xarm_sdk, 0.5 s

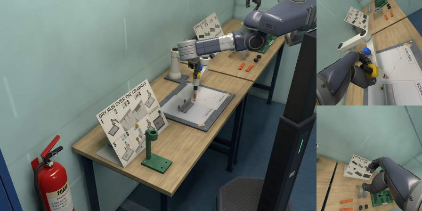R 558 -360 504, 34 0 -94, 94 0 34, 41, tips 15 19 124, 23 74 125, 6 75 125, -10 40 66, -22 39 59. L 500 150 206, 0 0 -100, -69 73 0, 41, tips 16 -18 124, 24 -74 126, 6 -74 125, -10 -42 57, -22 -41 52. Base. Camera -778 1389 1161, 67 -49 -56, -60 -80 0
right.set_servo_cartesian([557.6, -359.8, 504.0, 160.0, -0.1, 90.0])
right.set_gripper_position(360)
right.move_thumb(15.2, 18.8, 124.2)
right.move_index(23.5, 74.4, 125.1)
right.move_middle(6.0, 74.6, 125.2)
right.move_ring(-9.9, 40.3, 65.7)
right.move_little(-21.7, 38.8, 59.3)
left.set_servo_cartesian([499.7, 149.8, 205.8, 179.8, 0.1, -136.7])
left.set_gripper_position(360)
left.move_thumb(16.1, -18.5, 124.5)
left.move_index(24.2, -74.4, 125.7)
left.move_middle(6.3, -73.9, 125.4)
left.move_ring(-9.8, -41.5, 56.7)
left.move_little(-21.8, -41.1, 51.7)
base.move(0.0, 0.0, 0.0)

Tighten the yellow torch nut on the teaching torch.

right.set_servo_cartesian([557.0, -359.0, 504.4, 160.0, -0.1, 90.0])
right.set_gripper_position(359)
right.move_thumb(14.9, 18.3, 124.2)
right.move_index(23.4, 74.2, 125.2)
right.move_middle(6.2, 75.3, 125.3)
right.move_ring(-10.0, 40.2, 65.7)
right.move_little(-21.2, 38.8, 59.5)
left.set_servo_cartesian([500.6, 151.0, 205.2, 179.9, -0.1, -175.9])
left.set_gripper_position(228)
left.move_thumb(16.3, -36.0, 121.3)
left.move_index(23.0, -64.9, 124.1)
left.move_middle(6.3, -65.4, 123.2)
left.move_ring(-9.9, -41.5, 56.4)
left.move_little(-21.4, -41.0, 51.9)
